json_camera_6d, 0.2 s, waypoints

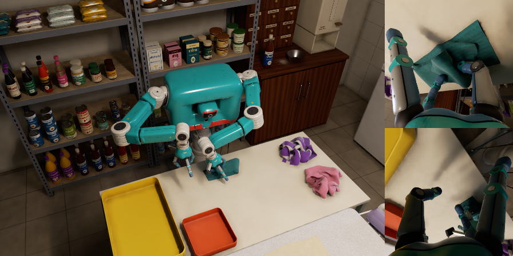R -42 183 1621, 2 77 64, 92 -27 29, 40, tips 0 -27 123, 93 0 111, 0 27 123, -94 0 111. L 141 216 1717, 36 60 71, -83 55 -5, 30, tips 0 23 123, 93 0 111, 0 -21 123, -96 0 109. Base. Camera 1307, -2 -76 -64
{"right": {"position": [-0.042, 0.183, 1.621], "rotation": [-0.395, -0.583, 0.709, 0.918, -0.271, 0.289], "gripper": 0.040, "thumb": [0.000, -0.027, 0.123], "index": [0.093, 0.000, 0.111], "middle": [0.000, 0.027, 0.123], "ring": [-0.094, 0.000, 0.111]}, "left": {"position": [0.141, 0.216, 1.717], "rotation": [0.425, 0.575, -0.699, -0.832, 0.553, -0.051], "gripper": 0.030, "thumb": [0.000, 0.023, 0.123], "index": [0.093, 0.000, 0.111], "middle": [0.000, -0.021, 0.123], "ring": [-0.096, 0.000, 0.109]}, "base": [0.000, 0.000, 0.000]}

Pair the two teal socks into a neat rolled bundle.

{"right": {"position": [-0.042, 0.183, 1.621], "rotation": [-0.395, -0.583, 0.709, 0.918, -0.270, 0.289], "gripper": 0.034, "thumb": [0.000, -0.023, 0.122], "index": [0.096, 0.000, 0.108], "middle": [0.000, 0.021, 0.122], "ring": [-0.097, 0.000, 0.108]}, "left": {"position": [0.139, 0.212, 1.711], "rotation": [0.425, 0.575, -0.699, -0.832, 0.553, -0.051], "gripper": 0.034, "thumb": [0.000, 0.024, 0.123], "index": [0.097, 0.000, 0.108], "middle": [0.000, -0.024, 0.123], "ring": [-0.097, 0.000, 0.108]}, "base": [0.000, 0.000, 0.000]}
